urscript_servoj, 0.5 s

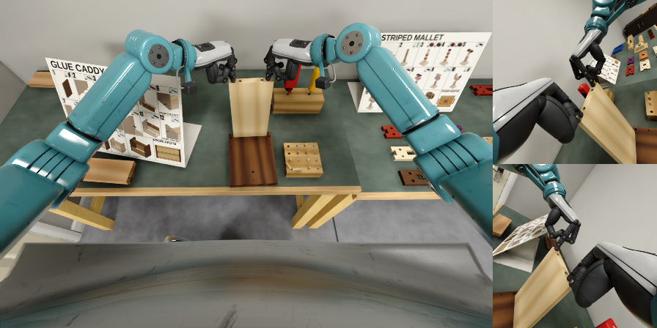R joints 49 24 -40 82 71 -53 -24, 568 -64 1078, 16 35 -92, 56 74 37, 0, tips 21 44 81, 17 48 125, 6 43 74. L joints 47 22 -41 88 57 -51 -8, 563 38 1078, 19 -33 -92, -65 66 -37, 0, tips 21 -44 80, 17 -47 124, 6 -44 74. Torso joints 435. Base. Head 0 62. Camera 90 0 1474, 47 0 -88, 0 -100 0
servoj([0.8555, 0.4262, -0.6964, 1.4355, 1.2477, -0.9250, -0.4169]) # right
rq_move(255) # right
set_thumb([0.021, 0.044, 0.081]) # right
set_index([0.017, 0.048, 0.125]) # right
set_middle([0.006, 0.043, 0.074]) # right
servoj([0.8135, 0.3840, -0.7132, 1.5394, 0.9933, -0.8969, -0.1441]) # left
rq_move(255) # left
set_thumb([0.021, -0.044, 0.080]) # left
set_index([0.017, -0.047, 0.124]) # left
set_middle([0.006, -0.044, 0.074]) # left
set_torso([0.435])
set_base([0.000, 0.000, 0.0000])
set_head([-0.0011, 1.0806])

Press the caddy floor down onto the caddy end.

servoj([0.8519, 0.4054, -0.7151, 1.3692, 1.2475, -0.9281, -0.4531]) # right
set_index([0.018, 0.042, 0.122]) # right
servoj([0.8081, 0.3712, -0.7316, 1.4809, 1.0003, -0.8951, -0.1769]) # left
set_thumb([0.022, -0.045, 0.080]) # left
set_index([0.017, -0.048, 0.123]) # left
set_middle([0.006, -0.044, 0.075]) # left
set_torso([0.433])
set_base([0.000, 0.000, 0.0002])
